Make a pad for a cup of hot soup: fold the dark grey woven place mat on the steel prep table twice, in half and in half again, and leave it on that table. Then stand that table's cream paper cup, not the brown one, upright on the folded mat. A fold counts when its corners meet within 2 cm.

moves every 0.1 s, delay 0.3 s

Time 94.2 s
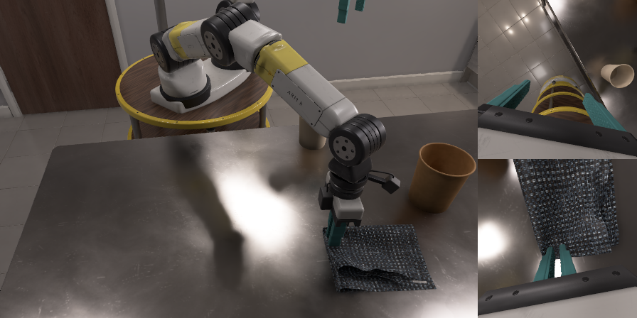C540 R547671381500600498503498400012e491582447 L576602527500600500440500420110e512527588

R500501495500500500529
R500501494
R499501493500500500516
R499501492
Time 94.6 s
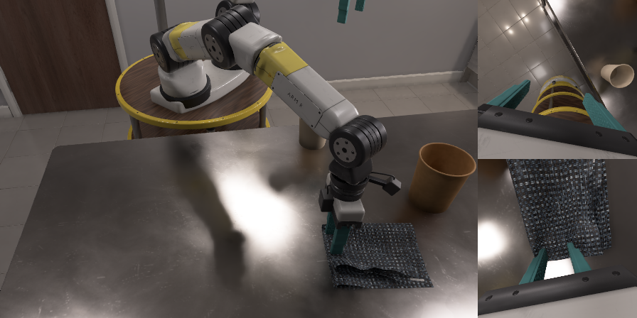C540 R547671378500600498503498400058e492584446 L576602527500600500440500420110e512527588

R500502492499500500515
R499502492
R499503493500500500510
R499503492
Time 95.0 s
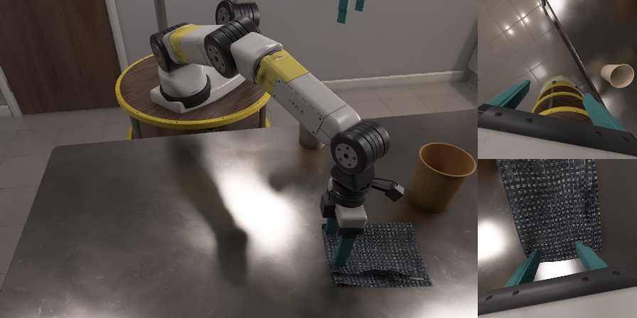C540 R547671374500600498503498400088e493590445 L576602527500600500440500420110e512527588

R499503493
R499503494
R499503495
hold
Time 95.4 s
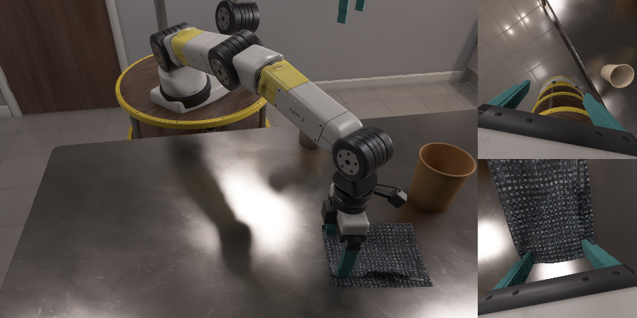C540 R547671371500600499503499400098e495597443 L576602527500600500440500420110e512527588

hold
hold
R499493501
R499485501
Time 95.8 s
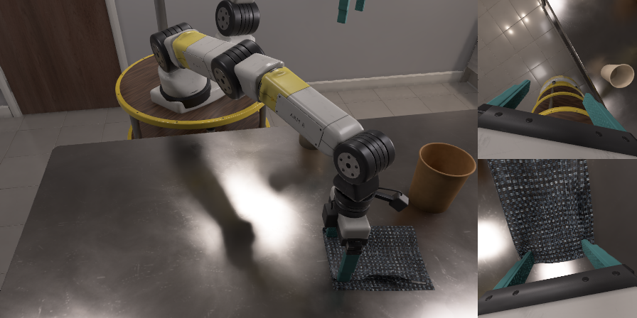C540 R547671370500600499503499400098e496600443 L576602527500600500440500420110e512527588

R500474502498500499500
R501466505499500497508
R503462510500501493500
R503463513500501491512
R503467515500501491500
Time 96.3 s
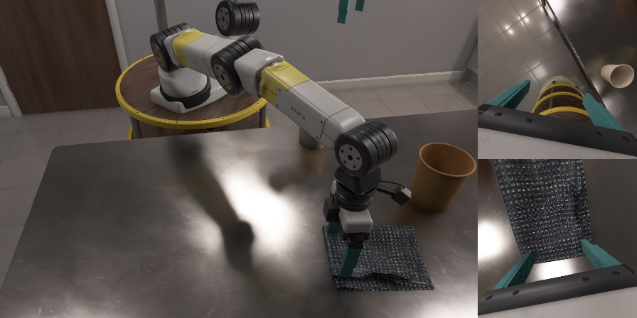C540 R547664370501600498503498400098e495594444 L576602527500600500440500420110e512527588

R503476514500500493500
R503487509501500496500
hold
hold
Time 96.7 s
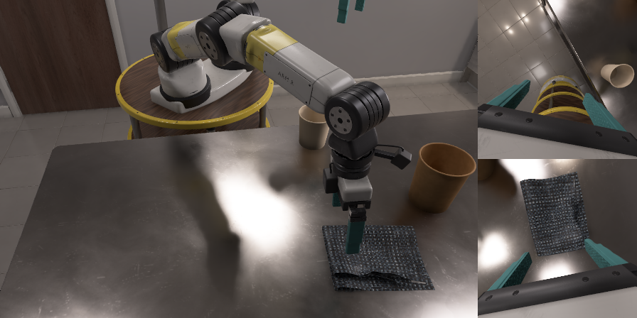C540 R549649375513599498501498400110e486576448 L576602527500600500440500420110e512527588

hold
hold
hold
R496507505502500503482
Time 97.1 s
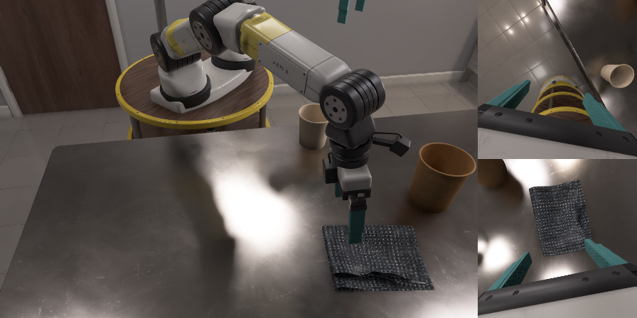C540 R550647377515599499501499400110e486576448 L576602527500600500440500420110e512527588

R492517509504500506466
R492524510506500508500
R492527510507499509500
R494528508505499507500
R496525505503500504500
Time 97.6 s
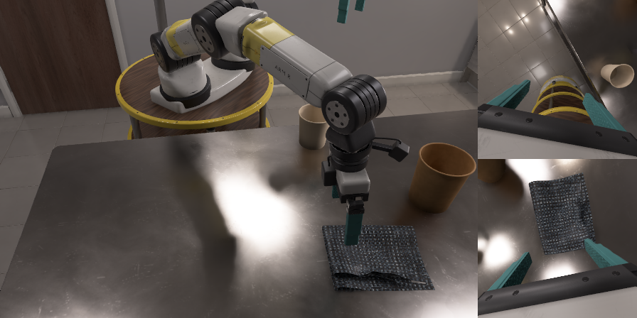C540 R548652379509600503501503400109e488581446 L576602527500600500440500420110e512527588

R497521503501500502500
R498518502
R499514502
R500509502500500500500
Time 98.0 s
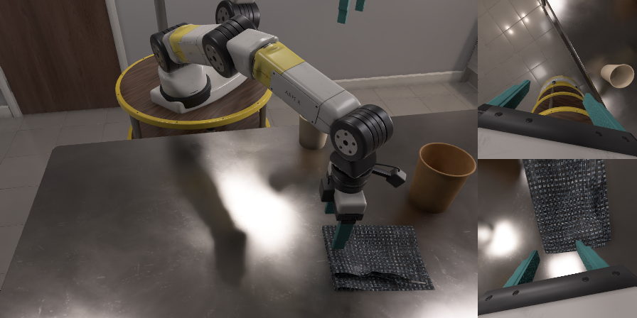C540 R546664381501599510501510401076e492589444 L576602527500600500440500420110e512527588

R500504502
hold
R499499501
hold
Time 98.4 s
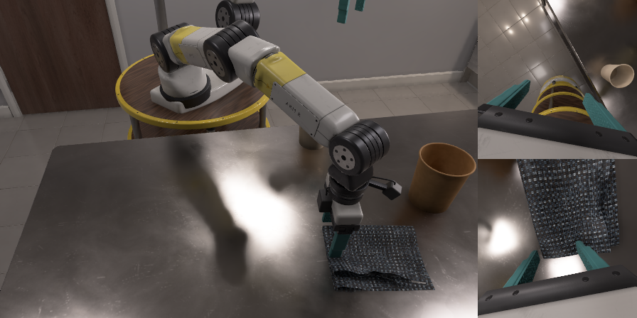C540 R546670381500599510501510401076e492591444 L576602527500600500440500420110e512527588

hold
R499500502
R499501502500500500494
R499501501
R499501500500500500488
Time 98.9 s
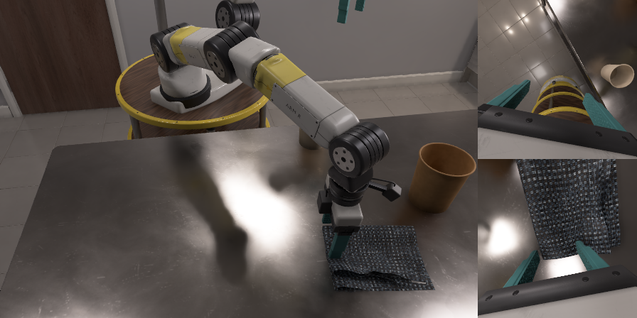C540 R546670381500600510501510401076e492591444 L576602527500600500440500420110e512527588

R499501499
R499502499500500500482
R499501499
R499502499501500500491
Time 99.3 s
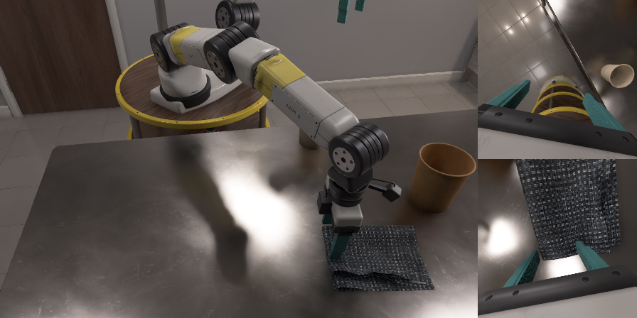C540 R546670380500600510501510400058e492591444 L576602527500600500440500420110e512527588

R499502498
R499503499500500500503
R499503499
R499503500
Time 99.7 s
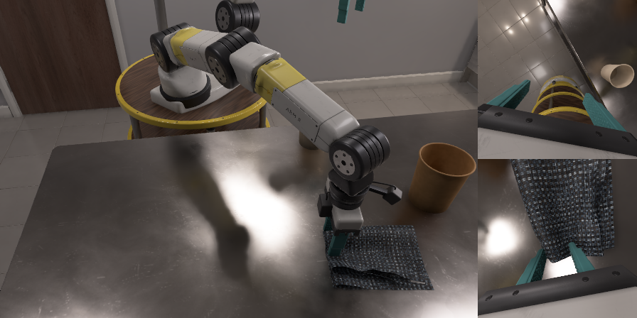C540 R546671379500600510501510401048e493595443 L576602527500600500440500420110e512527588

hold
hold
hold
hold
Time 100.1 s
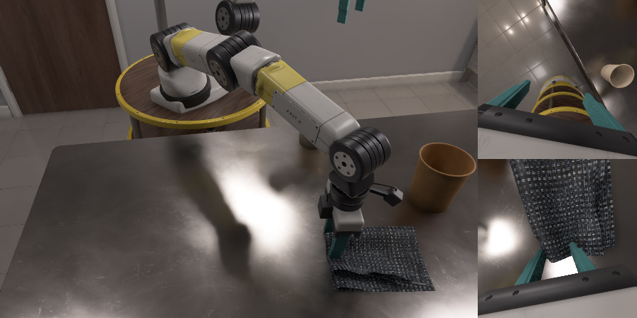C540 R546671378500600509501509400051e494595443 L576602527500600500440500420110e512527588

R499503502500500500500
R499504502497500500500
R499504502495500500500
R499504502495500500500
R499503502495500500500
R499502501494500500500
